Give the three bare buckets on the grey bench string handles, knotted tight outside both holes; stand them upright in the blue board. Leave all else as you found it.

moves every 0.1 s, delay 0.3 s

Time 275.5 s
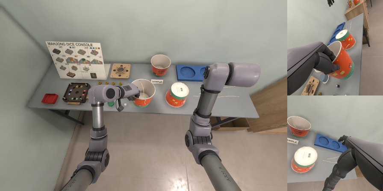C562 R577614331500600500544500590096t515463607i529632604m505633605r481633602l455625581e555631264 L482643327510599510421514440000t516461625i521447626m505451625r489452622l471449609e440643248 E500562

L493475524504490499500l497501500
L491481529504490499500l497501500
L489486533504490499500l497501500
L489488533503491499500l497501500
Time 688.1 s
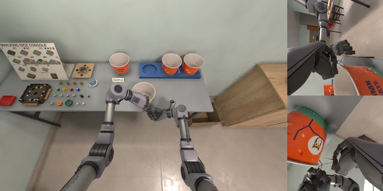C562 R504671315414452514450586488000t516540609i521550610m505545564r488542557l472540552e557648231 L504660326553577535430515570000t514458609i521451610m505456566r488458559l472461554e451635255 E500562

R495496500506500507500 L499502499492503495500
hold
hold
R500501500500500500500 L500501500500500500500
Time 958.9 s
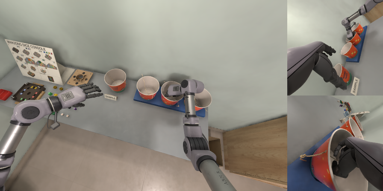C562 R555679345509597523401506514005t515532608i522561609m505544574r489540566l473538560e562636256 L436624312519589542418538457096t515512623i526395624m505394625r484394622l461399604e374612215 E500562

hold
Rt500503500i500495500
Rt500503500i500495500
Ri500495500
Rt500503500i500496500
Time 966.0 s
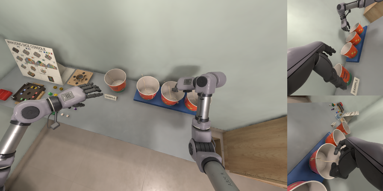C562 R562645335513596525404506527017t515524609i523569610m505544574r489540566l473537560e569637254 L436624312520589542418538457096t515512623i526395624m505394625r484394622l461399604e374612215 E500562

R524478469503513500500t500488513i501511513
R525477468502514500500t500488511i500507510
R525478468502513499500t500490506i500506506
R523479470502513499500t500489502i501510502
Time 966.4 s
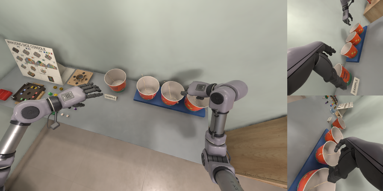C562 R574634319520595526412505548042t515508619i524586620m505544574r489540566l473537560e588640239 L435624312520589542418538457096t515512623i526395624m505394625r484394622l461399604e374612215 E500562

R520482474502511500500t500490500i501511501
R518484478502510500500t500490498i501510499
R515487482502508500500i500507498
R508492488501504500500i500504499
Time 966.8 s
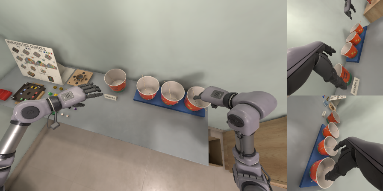C562 R584625307526593525423504563062t515494625i525598626m505544574r489540566l473537560e616629223 L435624312520589542418538457096t515512623i526395624m505394625r484394622l461399604e374612215 E500562

R502496495
hold
hold
hold
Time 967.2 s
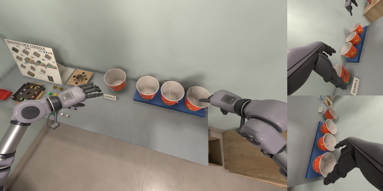C562 R588621301528593525427504569071t515488623i526605624m505544574r489540566l473537560e637602211 L436624312520589542418538457096t515512623i526395624m505394625r484394622l461399604e374612215 E500562

hold
hold
hold
R501500500
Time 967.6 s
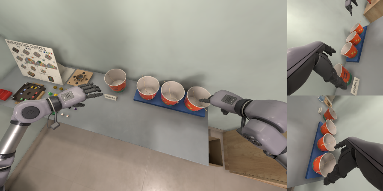C562 R588621301528593525427504569071t515488623i526605625m505544574r489540566l473537560e638601211 L436624312519589542418538457096t515512623i526395624m505394625r484394622l461399604e374612215 E500562

hold
hold
hold
hold
B501504502
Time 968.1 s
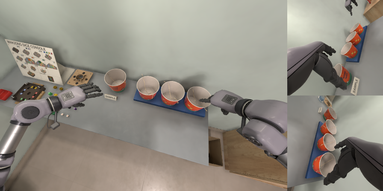C562 R588621301528593525427504569071t515488623i526605625m505544574r489540566l473537560e638599211 L436624312519589542418538457096t515512623i526395624m505394625r484394622l461399604e374612215 E500562

B505514507
B511527514
B516539520
B520549525
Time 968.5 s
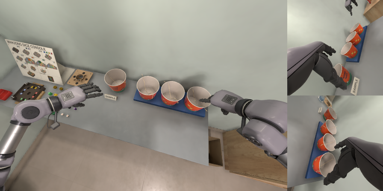C562 R588621301528593525427504569071t515488623i526605625m505544574r489540566l473537560e638599211 L435624312519589542418538457096t515512623i526395624m505394625r484394622l461399604e374612215 E500562

B522555528
B523558530
B522556529
B520551526
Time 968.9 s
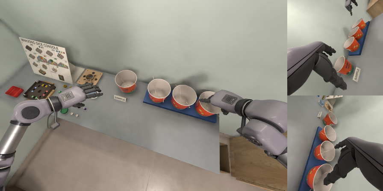C563 R575625306527593525426504567071t515488623i526605625m505544574r489540566l473537560e624602219 L423627313519589542419538455096t515512623i526395624m505394625r484394622l461399604e359616215 E500562

B517543522
B513533517
B508520511
hold
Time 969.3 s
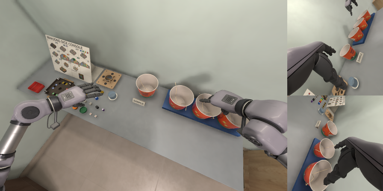C562 R587623302527593525426504568071t515488623i526605625m505544574r489540566l473537560e639601212 L435625311519589542419538456096t515512623i526395624m505394625r484394622l461399604e375614212 E500562

hold
hold
hold
hold
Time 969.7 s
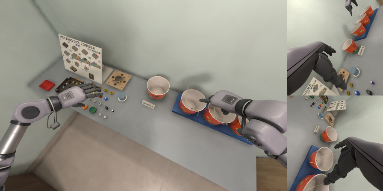C562 R588625299528593525427504569071t515488623i526605625m505544574r489540566l473537560e639602208 L435627310519589542418538457096t515512623i526395624m505394625r484394622l461399604e375616212 E500562

hold
hold
R500502503501499498500t500508502i500498501
R497504507501498497500t500511501i499494501
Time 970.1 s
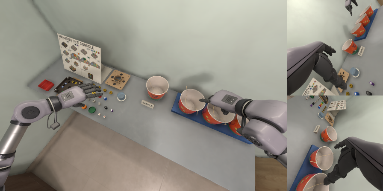C562 R587625299528593525427504569071t515488623i526605625m505544574r489540566l473537560e638602209 L435627310519589542418538457096t515512623i526395624m505394625r484394622l461399604e374616212 E500562

R492507512501496495500t500514501i499491501
R491508515502494493500t500512497i499490500
R489511517502493491500t500511491i499490499
R489513520502492490500t500511487i499490494
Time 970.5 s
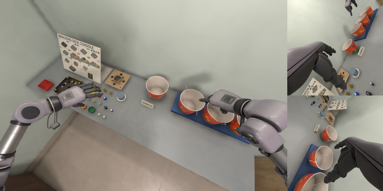C562 R583624300529592526427504568064t515494624i526602625m505544574r489540566l473537560e626614211 L431625309520589542418538457096t515512623i526395624m505394625r484394622l461399604e369614212 E500562

R486514522502491489500t500510487i499490490
R486514523503491488500t500510492i499490487
R486515523503491488500t500510496i499491489
R487515523502492488500t500510499i499491494
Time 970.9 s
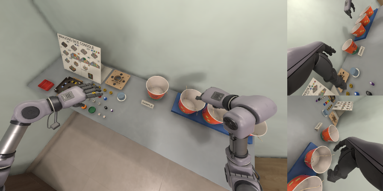C562 R583630310537587533420512559038t515512614i524586623m505544574r489540566l473537560e589645231 L435627310519589542418538457096t515512623i526395624m505394625r484394622l461399604e374616212 E500562

R488514523503492488500t500510500i499490498
R487514523503491488500t500510500i499490500
R488514523503491488500i499489500
R488514523503491489500i499494500
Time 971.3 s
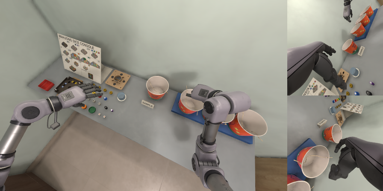C562 R577636320546579541416523549020t515524609i523574610m505544574r489540566l473537560e564649238 L435627310519589542418538457096t515512623i526395624m505394625r484394622l461399604e374616212 E500562

R488515523503491489500i499494500
R487515523504491489500t500494500i500498499
R489515522504492489500t501496499i500494498m500500498r500500499l500501499
R492516521503493491500t500498500i500498500m500499500r500501500l500501500
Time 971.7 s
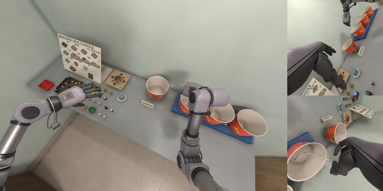C562 R572642330552568551415536539006t515532609i522563610m505544574r489540566l473537560e551648240 L435627310519589542418538457096t515512623i526395624m505394625r484394622l461399604e374616212 E500562

R498516518502495493500t500504500
R504518516501497496500t500501500m500500501r500500501
R508519513t501504499i500497499m500500499r500500499l500500499
R510520512500499500500t500501500i500501500m500501500r500499500l500499500
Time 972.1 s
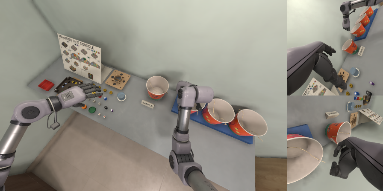C562 R568649340555558560417546531007t516529608i522558609m505543574r489540566l473538559e545647240 L435627310519589542418538457096t515512623i526395624m505394625r484394622l461399604e374616212 E500562

R510519512t500503500i500501500
R510518511m500500501r500500501
R508515509
R506511506
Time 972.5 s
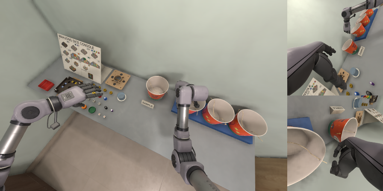C562 R571656345555557561417548530003t516532608i522557609m505543573r489540566l473538559e549647241 L435627310519589542418538457096t515512623i526395624m505394625r484394622l461399604e374616212 E500562

R503506503
R501502501
hold
hold
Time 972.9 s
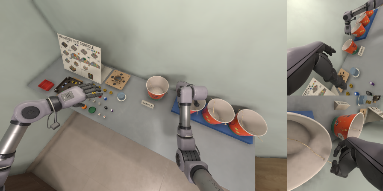C562 R575662349555557561417548529003t516534608i522559610m505543574r489540566l473537560e553647242 L435627310519589542418538457096t515512623i526395624m505394625r484394622l461399604e374616212 E500562

R501501501
R502501502
R504502503
R505504505
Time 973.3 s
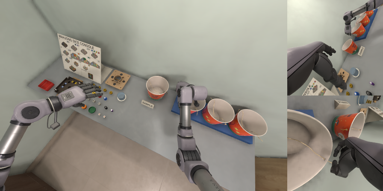C562 R575663349555557561417548529003t516534608i522559610m505543574r489540567l473537560e554647242 L435627310519589542418538457096t515512623i526395624m505394625r484394622l461399604e374616212 E500562

R505505506
R505505506
R505505505
R505505505
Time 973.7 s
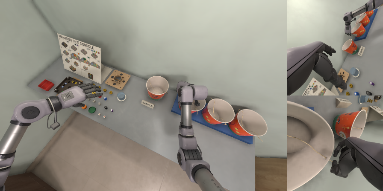C562 R577664351555557561417548529003t516534608i522559610m505543574r489540567l473537560e556646243 L435627310519589542418538457096t515512623i526395624m505394625r484394622l461399604e374616212 E500562

R504503504
R503502502
R501501501
hold
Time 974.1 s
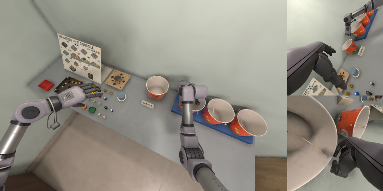C562 R579666353555557561417548530003t516534608i522559610m505543574r489540567l473537560e558646244 L435627310519589542418538457096t515512623i526395624m505394625r484394622l461399604e374616212 E500562

hold
Rt500501500i500498500
Rt500505500i500495500
hold
Ri500495500
Rt500503500i500495500
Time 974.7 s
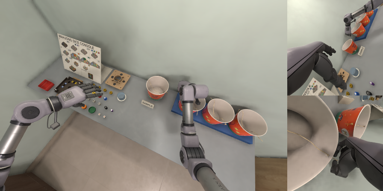C562 R579666353555557561417548529002t516534608i522559610m505543574r489540567l473537560e558646244 L435627310519589542418538457096t515512623i526395624m505394625r484394622l461399604e374616212 E500562

Rt500503500
Rt500503500i500495499
Rt500504500i500495498
Rt500505500
